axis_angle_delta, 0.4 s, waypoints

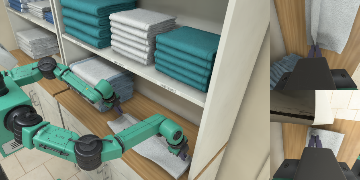R 543 -575 61, 42 -9 -90, -91 -6 -41, 4. L 540 -150 61, 43 0 -90, -90 -14 -42, 4. Camera -37 -865 810, 58 60 -55, 72 -69 0

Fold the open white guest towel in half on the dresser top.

right position: 3.0 -0.1 -2.4; rotation: -0.66 -0.73 -0.17 1.6; gripper: 1.7
left position: 3.0 -0.1 -2.2; rotation: -0.16 -0.98 -0.13 0.8; gripper: 1.6
